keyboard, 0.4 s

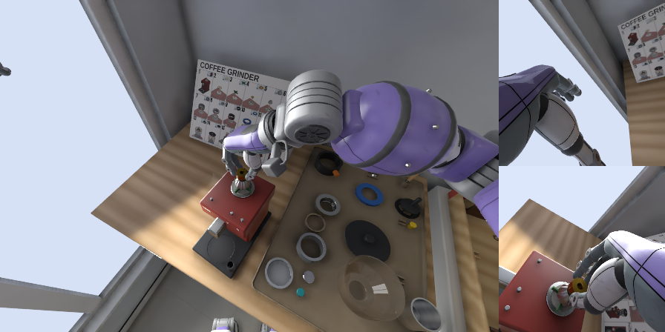R -13 341 258, 0 100 0, -80 0 60, 18, tips 16 32 124, 25 66 126, 5 65 126, -10 43 56. L -441 166 290, 0 100 9, -3 9 -100, 96, tips 15 12 123, 21 -106 124, 4 -106 125, -13 -107 122. Base. Head 1 51. Camera 580, 0 78 63, 100 0 0

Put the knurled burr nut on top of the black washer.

R> f1 x15
